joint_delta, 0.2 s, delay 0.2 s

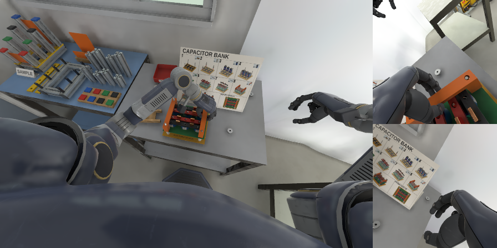R joints 78 43 -41 123 63 -101 5, 402 -320 282, 13 16 -98, 98 10 15, 35, tips 15 22 124, 24 71 126, 7 71 125, -10 41 65, -22 39 59. L joints 26 43 -64 95 66 -83 -42, 415 -12 131, 2 -1 -100, 4 100 -1, 19, tips 16 -29 125, 24 -63 126, 7 -62 125, -10 -43 56, -22 -42 51. Torso joints 669. Base. Head 12 63. Camera 95 12 660, 44 9 -89, 21 -98 0

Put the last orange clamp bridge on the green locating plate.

R500500500499500500500499t500500500i500500500r500500499l500500500 L503488494492491509488485t501479493i499507498m499513494r500500500l500500500 B500500500 E499500
